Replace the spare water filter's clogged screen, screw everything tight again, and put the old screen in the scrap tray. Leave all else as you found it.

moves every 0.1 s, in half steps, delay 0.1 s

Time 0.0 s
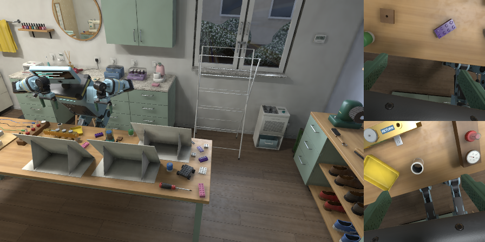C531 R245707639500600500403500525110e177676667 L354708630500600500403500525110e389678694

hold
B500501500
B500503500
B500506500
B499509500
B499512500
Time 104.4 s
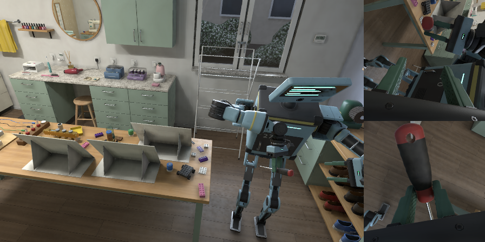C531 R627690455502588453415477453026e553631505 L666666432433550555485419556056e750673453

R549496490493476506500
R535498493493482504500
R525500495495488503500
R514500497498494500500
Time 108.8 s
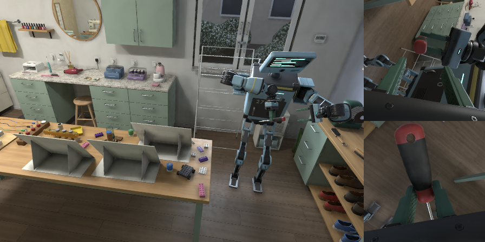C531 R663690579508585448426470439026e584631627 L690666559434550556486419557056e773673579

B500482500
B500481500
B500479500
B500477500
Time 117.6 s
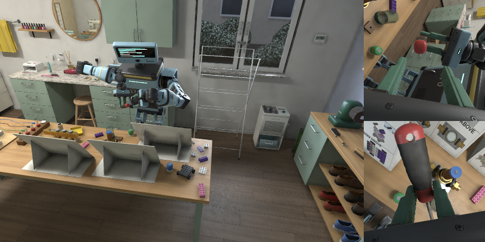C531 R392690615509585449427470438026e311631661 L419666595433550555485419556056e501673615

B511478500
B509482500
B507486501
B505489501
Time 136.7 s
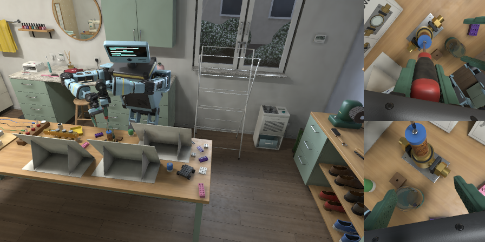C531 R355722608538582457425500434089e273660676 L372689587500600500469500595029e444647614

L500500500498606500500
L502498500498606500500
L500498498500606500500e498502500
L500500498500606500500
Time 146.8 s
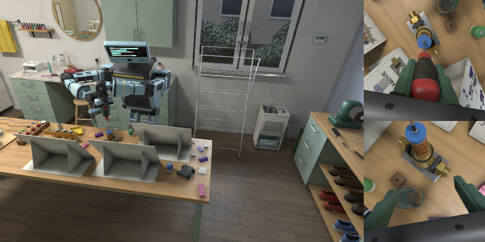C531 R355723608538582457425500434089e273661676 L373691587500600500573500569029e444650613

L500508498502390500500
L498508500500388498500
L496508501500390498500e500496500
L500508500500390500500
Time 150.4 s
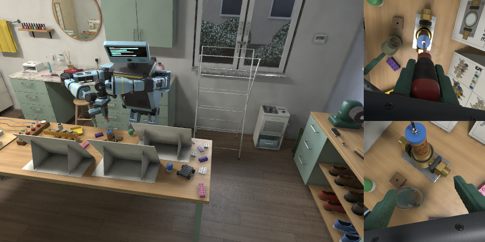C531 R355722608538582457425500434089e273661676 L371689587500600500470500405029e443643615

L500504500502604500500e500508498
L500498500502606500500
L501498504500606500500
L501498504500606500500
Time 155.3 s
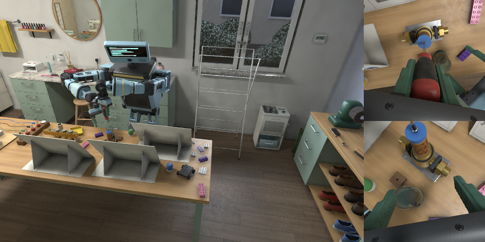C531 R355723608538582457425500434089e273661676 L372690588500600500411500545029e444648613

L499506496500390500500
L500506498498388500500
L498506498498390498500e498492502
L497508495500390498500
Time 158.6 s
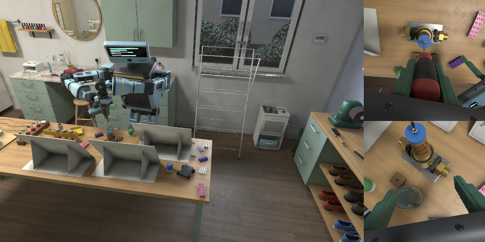C531 R355722608538582457425500434089e273661676 L372689588500600500408500539029e443647614

L502498498500606500500
L502500498500606500500
L502500498500606500500e502502500
L502500498500608500500
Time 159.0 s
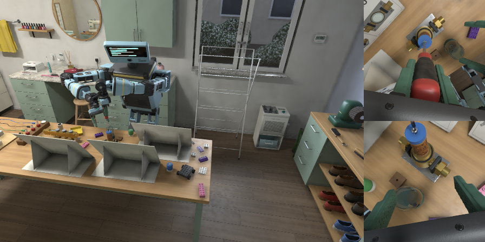C531 R355722608538582457425500434089e273661676 L372689587500600500472500596029e444648613

L502498498500608500500
L500500498500606500500e500502500
L500502498500608500500
L500500498500606500500
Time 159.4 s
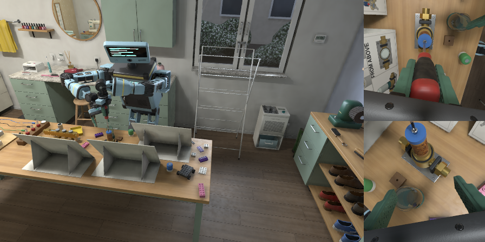C531 R355723608538582457425500434089e273661676 L373689587500600500549500587029e443649613

L498498500500606500500e500502502
L498500502498606500500
L500500498500604502500
L500500500500586500500
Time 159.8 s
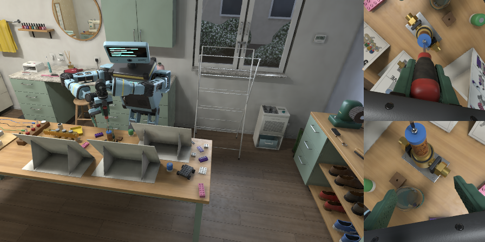C531 R355722608538582457425500434089e273661676 L372689587500600500594500535029e443650613

L498498498500564500500e498496502
L498500500500534500500
hold
L500502500500502500500
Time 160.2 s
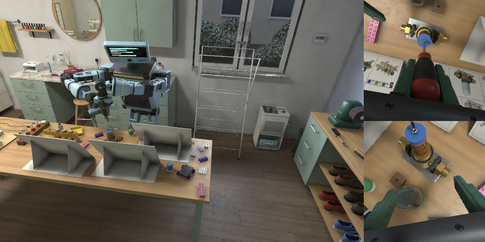C531 R355722608538582457425500434089e273661676 L372689587500600500599500488029e443650613

hold
L500498500
hold
hold
L500502500
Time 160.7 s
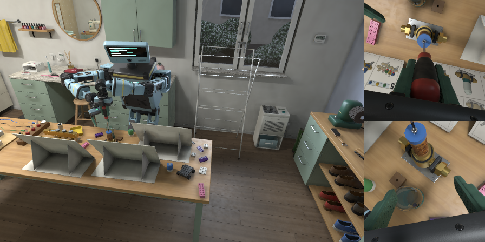C531 R355722608538582457425500434089e273661676 L372689587500600500599500487029e443650613

L500506500
L500510502
L500510500
L502508500
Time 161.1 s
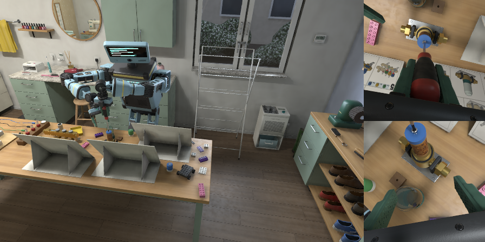C531 R355722608538582457425500434089e273661676 L372690587500600500599500487029e443651613

L502508498500496500500
L502506500500480500500
L500506500500460498500
L500506500500430498500
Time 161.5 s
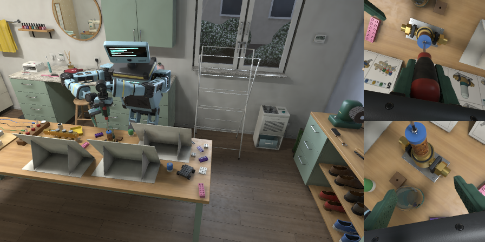C531 R355722608538582457425500434089e273661676 L372690587499600500600501501029e443651613

L500506500500404498500e502498502
L504508499500392500500
L502508500500390500500
L502508500500390500500e502498500
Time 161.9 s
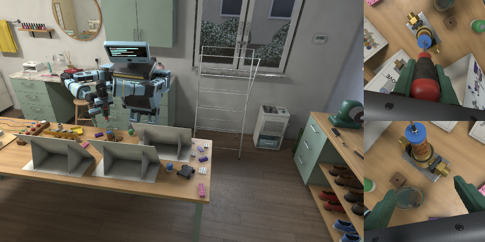C531 R355722608538582457425500434089e273661676 L373690587499600500573501569029e444651613

L500508500500390498500
L502508500500390500500
L500508500500390500500e502496500
L500508500500388500500
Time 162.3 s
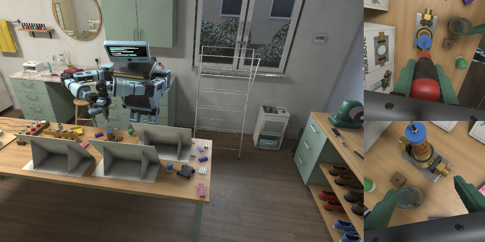C531 R355723608538582457425500434089e273661676 L373690588500600500501500600029e444650613

L496508499500390498500
L496508499500390498500e496496501
L498508498500390500500
L497508496500390500500
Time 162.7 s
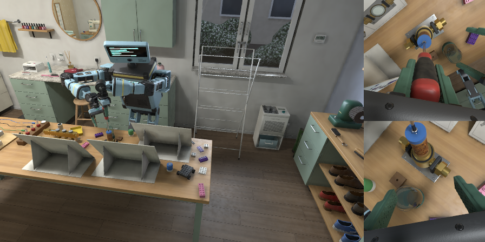C531 R355723608538582457425500434089e273661676 L372690588501600500436500576029e443649613

L497508496500390500500e500496502
L498508498498390500500
L500508498498390500500
L500508498498390500500e500496500
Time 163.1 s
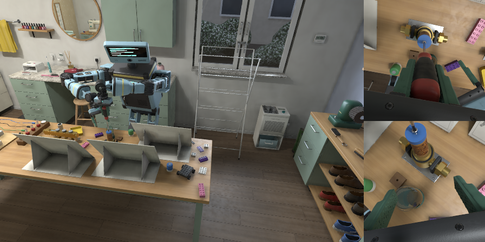C531 R355722608538582457425500434089e273661676 L372690588500600501400500506029e443648613

L499508496500390500500
L497508496500388498500
L497508496500390498500e498494502
L498508498498392498500
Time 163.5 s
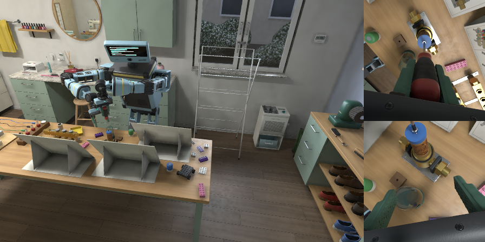C531 R355723608538582457425500434089e273660676 L371690588500600501427500432029e443647614

L501508496500394500500
L501508496500410500500
L501508496500434500500e502494502
L500508500498464498500
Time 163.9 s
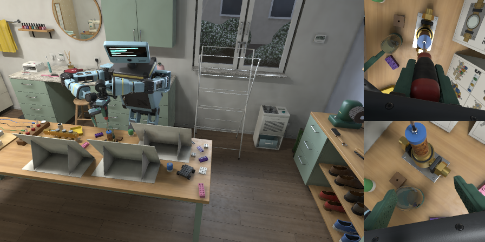C531 R355722608538582457425500434089e273661676 L372690587499600501488501401029e443645614

hold
hold
L500508498
L500506498
L502504498500504500500
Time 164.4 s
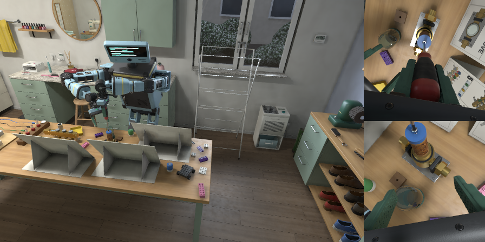C531 R355722608538582457425500434089e273661676 L371690587500600500498500400029e443644614

L502500498500506500500
L500496498500506500500
L500490498
hold
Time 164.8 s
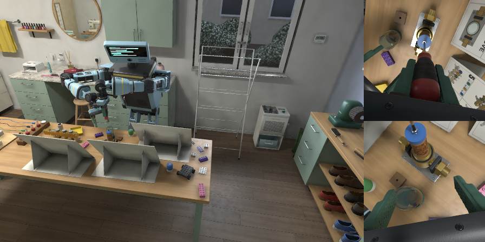C531 R355722608538582457425500434089e273661676 L372689587500600501494501400029e443644615

hold
hold
hold
L500500500500522500500
L500498500500550500500
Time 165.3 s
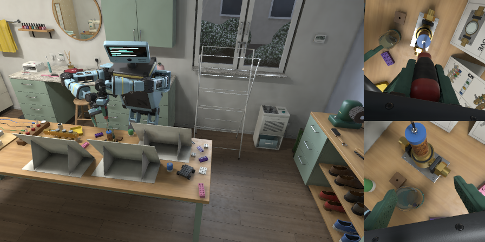C531 R355722608538582457425500434089e273661676 L372689587500600500494500400029e443644615

L500498502500576500500
L500500502500596500500e500504498
L500502502500604500500
L500500502500606500500
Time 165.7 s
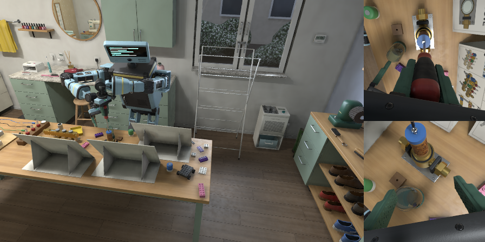C531 R355723608538582457425500434089e273661676 L372689587500600500437500422029e443645614

L500498502500606500500e500504500
L502502502500608500500
L502500500500608500500
L504502501500608500500
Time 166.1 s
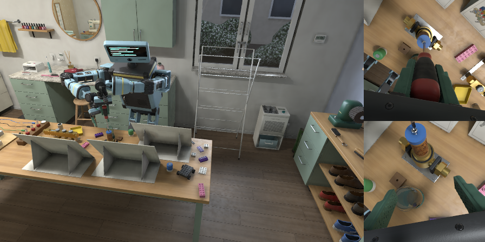C531 R355722608538582457425500434089e273660676 L372688588500600500402500480029e443646614

L502500502500606500500e500500498
L502500500500606500500
L502500500500606500500
L502500498500608500500
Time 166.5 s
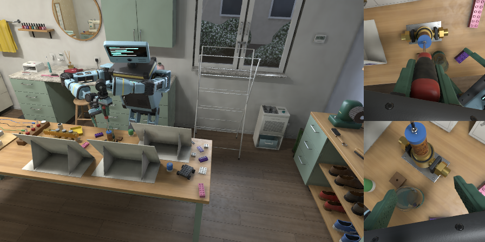C531 R355722608538582457425500434089e273661676 L372689588500600500423499564029e444648613

L502500498500608500500e500500500
L500498502498606500500
L500498502498606500500
L502500498500606500500
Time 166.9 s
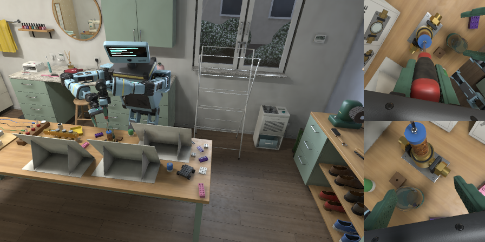C531 R355723608538582457425500434089e273661676 L372689588500600500482500598029e444649613

L501502496500608500500e496502499
L499502496500608500500
L499498496500606500500
L500498498500608500500e498500500
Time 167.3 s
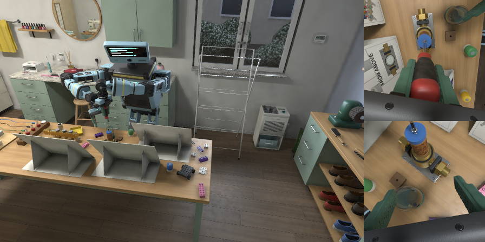C531 R355722608538582457425500434089e273661676 L372689587500600500566500575029e443650613

L498500502498606500500
L498500502498602500500
L498498498500588500500
L500500498500564500500
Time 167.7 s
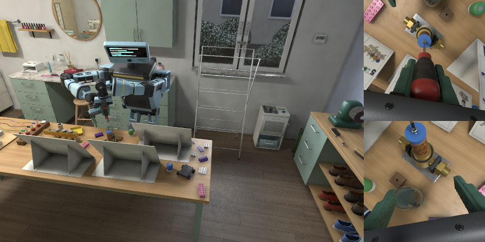C531 R355722608538582457425500434089e273661676 L372689587500600500598500517029e443650613

L500500498500534500500
L500500500500512500500
hold
hold
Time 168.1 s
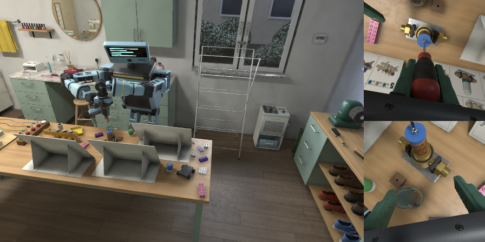C531 R355722608538582457425500434089e273661676 L372689587500600500599500487029e443651613

L500502500500500500500
L500506500
L500508500e502498502
L500508500
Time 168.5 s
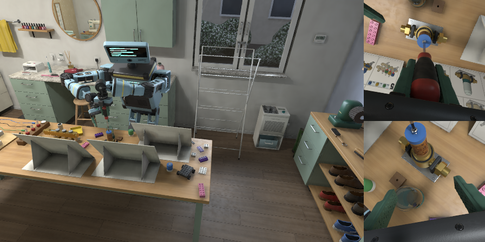C531 R355722608538582457425500434089e273661676 L372690587500600500599500487029e443652613

L500508500
L502510500500498500500
L502508500500480500500
L504508499500458500500
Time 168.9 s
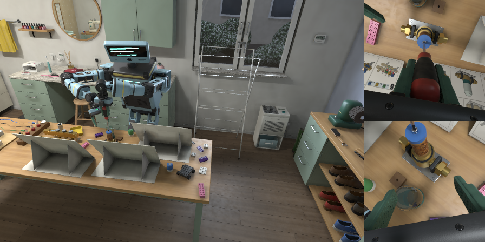C531 R355723608538582457425500434089e273661676 L372690587499600500600501493029e444651613

L500506500500430498500
L500506498502404498500e500496502
L500506502500392498500
L502508502500390500500
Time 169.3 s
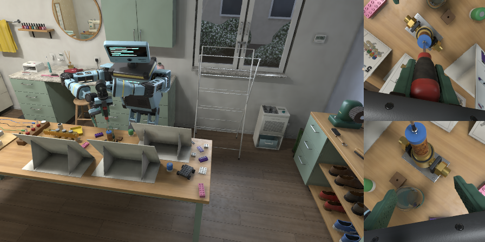C531 R355723608538582457425500434089e273661676 L372690587500600500590500544029e443651613

L502506502500390500500
L500506498502390500500e500496500
L500506502500390500500
L500506500500390500500
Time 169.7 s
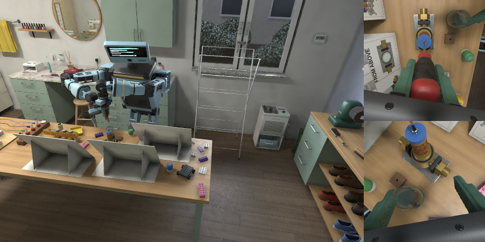C531 R355723608538582457425500434089e273661676 L373690587500600501530500595029e444650613

L500506500500390500500e500498500
L498508500500390500500
L496508499500392498500
L498508498500388500500e498496500
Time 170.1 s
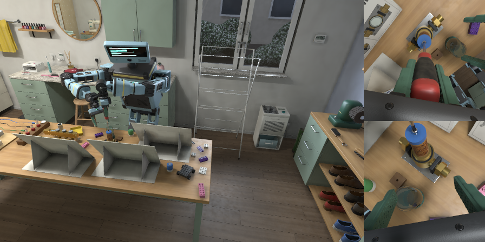C531 R355722608538582457425500434089e273661676 L372690588500600500452500588029e444649613

L498508498500388500500
L498508500498390500500
L498508500498390500500e500496500
L497508496500390500500
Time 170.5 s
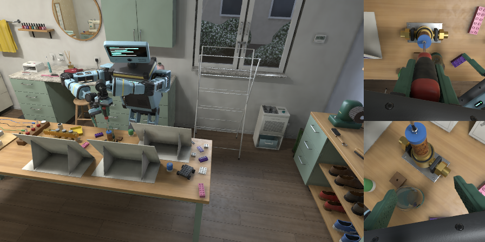C531 R355722608538582457425500434089e273661676 L372690588500600500404500526029e444649613

L497508496500388500500
L499508494500390500500e498494500
L499508494500390500500
L497506496498390498500
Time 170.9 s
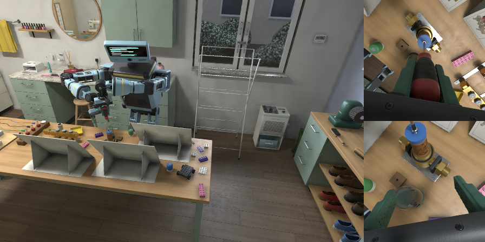C531 R355723608538582457425500434089e273661676 L372690587499600501420500439029e443647614

L500508498498390498500
L502508498498394500500e504492499
L501508494500412500500
L499508496500434498500
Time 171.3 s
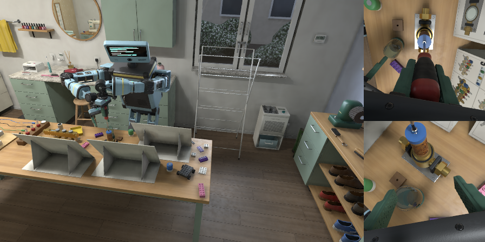C531 R355722608538582457425500434089e273660676 L372690587499600501482501402029e443645614

L499508496500462498500
hold
hold
hold
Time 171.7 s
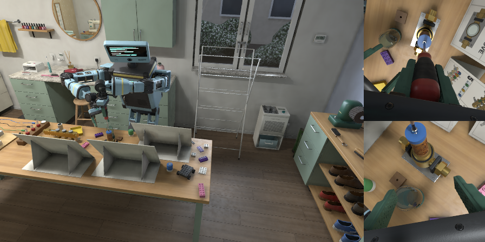C531 R355722608538582457425500434089e273660676 L371690587500600501498501400029e443645614

L502504500498504500500
L504500499498506500500
L502494498
L500488498500502498500
L500490500498502498500
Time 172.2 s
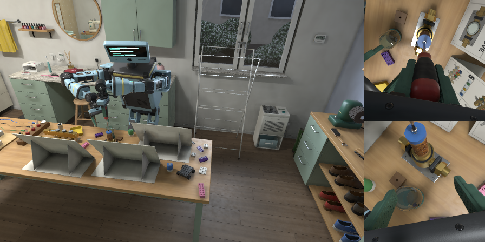C531 R355722608538582457425500434089e273661676 L372690587499600501495501400029e443645614

hold
hold
hold
L500500500500522500500
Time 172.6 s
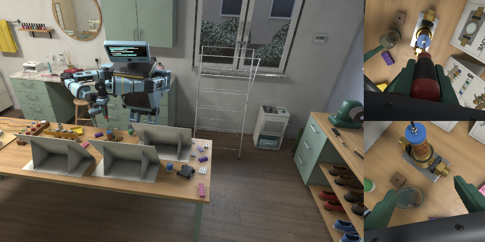C531 R355722608538582457425500434089e273660676 L372688587500600500495500400029e443645614

L500500502500550500500
L498500502500576500500e498502498
L500500502500596500500
L500500502500604500500
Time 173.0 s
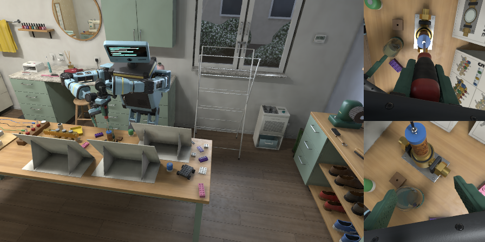C531 R355723608538582457425500434089e273661676 L372689587500600500454500411029e443646614

L500496502500606500500e498502500
L498500500502608498500
L500500500500606500500
L502506502500606500500e503508495
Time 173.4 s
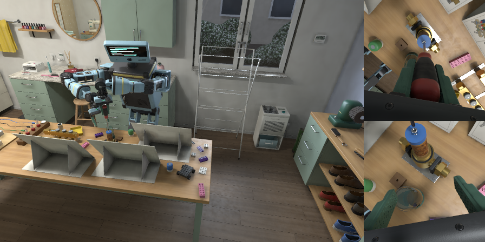C531 R355722608538582457425500434089e273660676 L371688588500600500404500471029e443647614

L502498500500606500500
L502498502500606500500
L502498502500608500500e502502500
L504502499500608500500
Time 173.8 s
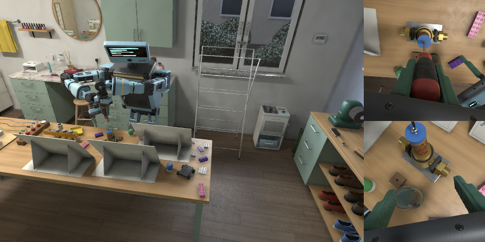C531 R355722608538582457425500434089e273661676 L372688588500600500408500538029e443648613

L502502500500608500500
L502504500500606500500e502504498
L502500498500606500500
L502498498500606500500
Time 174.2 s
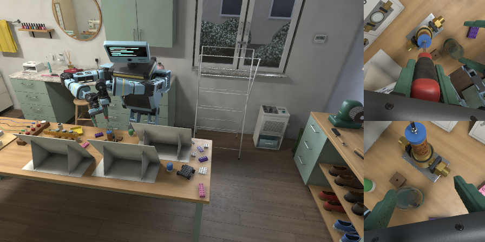C531 R355723608538582457425500434089e273661676 L372689588500600500463500593029e444649613

L500498498500606500500
L500502498500606500500e500500500
L500500498500608500500
L500498500498608500500
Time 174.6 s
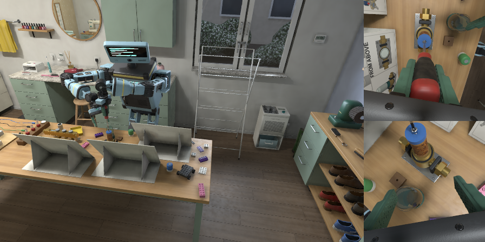C531 R355723608538582457425500434089e272662676 L372689587500600500549499587029e443650613

L498498500498606500500
L500500498500606500500e498500502
L498500498500604500500
L498500498500586500500
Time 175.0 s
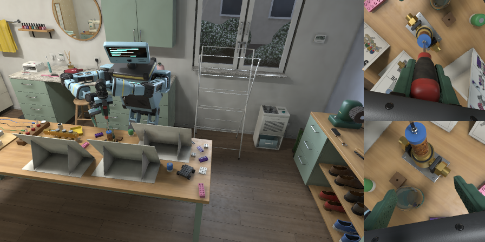C531 R355722608538582457425500434089e273661676 L372689587500600500594500535029e443651613

L500504500500564500500
L500498498500534500500
L500498500500512500500
hold
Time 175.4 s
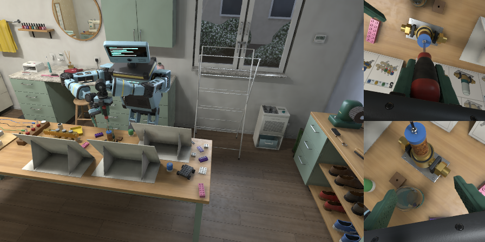C531 R355722608538582457425500434089e273661676 L372689587500600500599500488029e443651613

hold
L500502500
L500506500
L500508500
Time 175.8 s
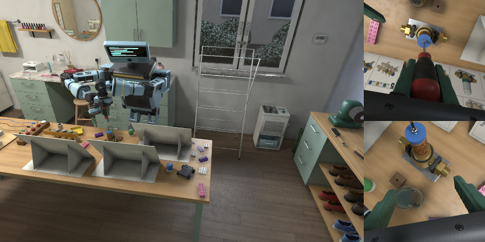C531 R355722608538582457425500434089e273661676 L372689587500600500599500487029e443652613

L500508500
L502508500
L502508498500498500500
L502508498500482500500
